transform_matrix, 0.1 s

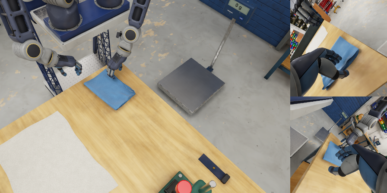R 480 -290 1026, 0 0 -100, 26 97 0, 36, tips 13 15 104, 18 64 105, 3 64 105, -11 64 102. L 546 -104 944, 0 9 -100, 0 100 9, 36, tips 13 -15 105, 18 -64 105, 3 -64 106, -10 -64 102. Camera 1094 -492 1757, -36 41 -84, 68 73 6
right matrix: -0.966 0.257 0.002 0.480 0.257 0.966 0.001 -0.290 -0.001 0.002 -1.000 1.026; gripper: 0.036; thumb: 0.013 0.015 0.104; index: 0.018 0.064 0.105; middle: 0.003 0.064 0.105; ring: -0.011 0.064 0.102
left matrix: -1.000 0.000 -0.001 0.546 0.000 0.996 0.088 -0.104 0.001 0.088 -0.996 0.944; gripper: 0.036; thumb: 0.013 -0.015 0.105; index: 0.018 -0.064 0.105; middle: 0.003 -0.064 0.106; ring: -0.010 -0.064 0.102

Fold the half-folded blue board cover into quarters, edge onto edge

right matrix: -0.966 0.258 0.002 0.479 0.258 0.966 0.001 -0.290 -0.001 0.001 -1.000 1.026
left matrix: -1.000 0.001 -0.001 0.565 0.001 0.996 0.088 -0.111 0.001 0.088 -0.996 0.948; thumb: 0.013 -0.014 0.104; middle: 0.003 -0.063 0.106
